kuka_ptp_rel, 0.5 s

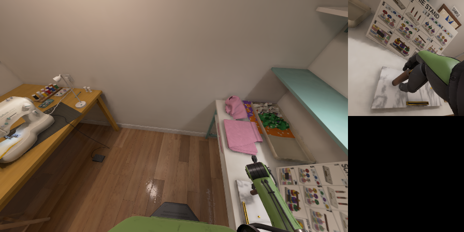R joints -14 34 107 -108 117, 283 -430 862, 0 0 -100, -39 -92 0, 39, tips 15 20 124, 24 74 126, 6 74 126, -10 40 66. Torso joints 823. Base. Head 5 48. Camera 129 6 1576, 67 6 -74, 9 -100 0

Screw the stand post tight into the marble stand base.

PTP_REL {A1 -7.52, A2 4.04, A3 5.01, A4 12.36, A5 -11.36}
GRIP(38.4)
